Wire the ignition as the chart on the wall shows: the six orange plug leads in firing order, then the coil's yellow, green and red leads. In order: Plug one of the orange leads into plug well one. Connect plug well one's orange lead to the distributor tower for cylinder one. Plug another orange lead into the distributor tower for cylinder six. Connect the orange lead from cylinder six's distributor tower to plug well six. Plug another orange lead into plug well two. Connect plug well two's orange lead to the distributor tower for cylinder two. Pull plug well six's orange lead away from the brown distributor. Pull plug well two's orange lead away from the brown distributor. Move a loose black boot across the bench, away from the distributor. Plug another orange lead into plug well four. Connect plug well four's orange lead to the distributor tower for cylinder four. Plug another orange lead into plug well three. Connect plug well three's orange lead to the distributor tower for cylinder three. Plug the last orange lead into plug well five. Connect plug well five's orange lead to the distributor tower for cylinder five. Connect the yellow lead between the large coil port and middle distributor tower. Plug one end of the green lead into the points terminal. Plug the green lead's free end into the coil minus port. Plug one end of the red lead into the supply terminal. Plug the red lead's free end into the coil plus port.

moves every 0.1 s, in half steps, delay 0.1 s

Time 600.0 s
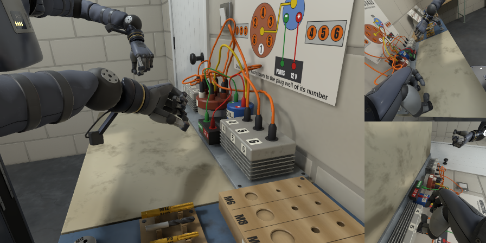C522 R496554374584554503496500600010t517529607i517565608m506543574r490540566l478539559e417507281 L449546485485598490447500585011t517471606i518435607m507456574r490460566l478461559e379476546

hold
R502500500
hold
hold
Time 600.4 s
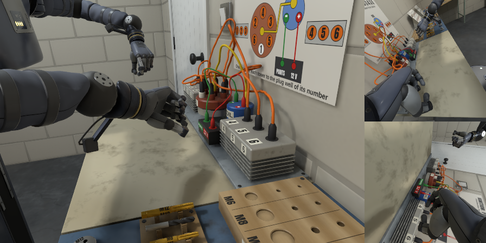C522 R496554372584554503496500600010t517529607i517565608m506543574r490540566l478539559e417506281 L449546485485598490447500585011t517471606i518435607m507456574r490460566l478461559e379476546

R490486488500504520500
R483472474499506541500
R480468467498508549500
R480472469500508549500
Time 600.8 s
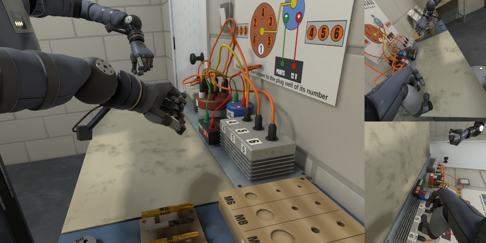C522 R493551368573569500499500600010t517529607i517565608m506543574r490540566l478539559e421492278 L449546485485598490447500585011t517471606i518435607m507456574r490460566l478461559e379476546

R478474469502508549500
R476474468501508551500
R476480468503506554500
R476486468505506554500
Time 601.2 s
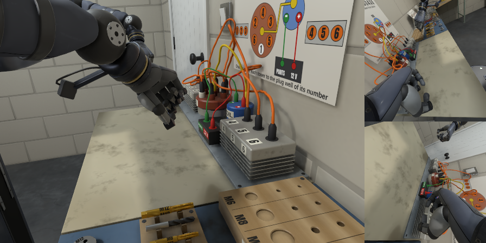C522 R487546361543590497505501600010t517529607i517565608m506543574r490540566l478539559e421484276 L449546485485598490447500585011t517471606i518435607m507456574r490460566l478461559e379476546

R478492467505508552500
R478496467505508552500
R478500467505508554500
R478500467505508554500
